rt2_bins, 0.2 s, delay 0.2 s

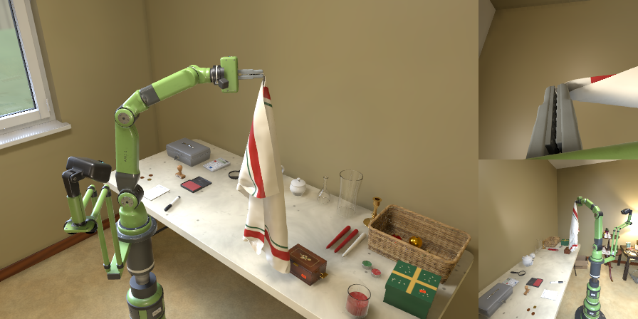R 493 -51 821, 99 -9 5, 3 -18 -98, 2. Camera 363 -1301 1153, 3 89 -45, 100 -4 0

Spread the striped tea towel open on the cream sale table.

0 128 128 129 128 128 128 247
